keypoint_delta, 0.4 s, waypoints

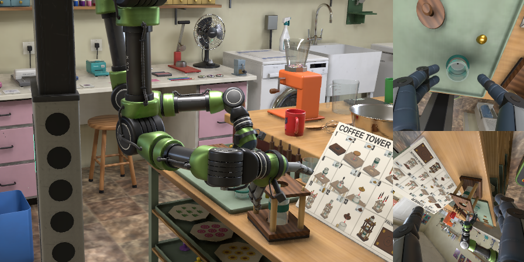R 214 500 1282, 39 62 68, -84 55 -3, 126, tips 0 -75 146, 12 74 147, -12 74 147. L 166 636 1751, 0 100 0, 53 0 -85, 69, tips 0 44 145, 12 -43 147, -12 -43 147. Base. Camera 725, 1 27 96, 100 -2 0

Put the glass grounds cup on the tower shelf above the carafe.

R500500500500500500500500500 L498527500504500496499500504t500500500i500500500m500500500
